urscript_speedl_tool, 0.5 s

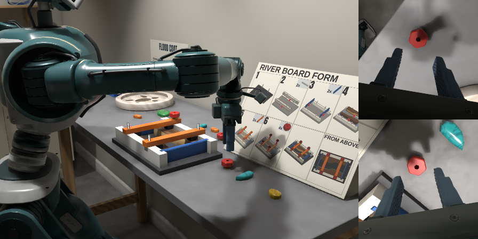R 128 380 1010, -1 100 0, 6 0 -100, 46. L -456 370 1657, 0 100 0, 46 0 89, 47. Base. Camera 456, -1 29 96, 100 2 0

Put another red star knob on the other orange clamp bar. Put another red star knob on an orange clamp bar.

speedl(in_tool([-0.002, -0.004, 0.048, 0.01, 0.02, 0.00]), a=5) # right
rq_move(148) # right
speedl(in_tool([0.016, 0.000, 0.068, 0.00, 0.00, -0.03]), a=5) # left
rq_move(147) # left
set_base([0.000, 0.000, 0.000])
